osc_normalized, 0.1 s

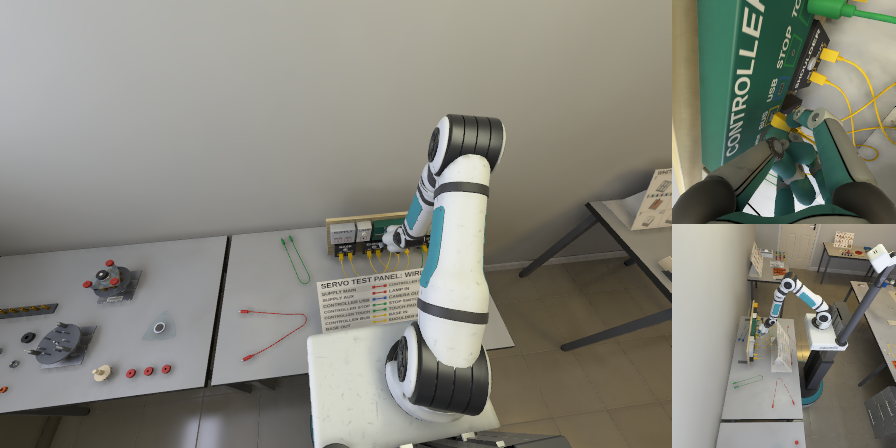R 560 -124 981, 51 -2 -86, -68 60 -42, 24, tips 0 32 85, 15 -2 145, -6 -10 125, -7 13 145, 18 6 101. Base. Camera 13 175 1875, 59 -9 -80, -14 -99 0

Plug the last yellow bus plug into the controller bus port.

[0.008, 0.000, 0.001, 0.000, 0.000, 0.000, 0.72, 0.000, 0.000, 0.000, 0.000, 0.000, 0.000, 0.000, 0.000, 0.000, 0.000, 0.000, 0.000, 0.000, 0.000, 0.000, 0.000, 0.000, 0.000]
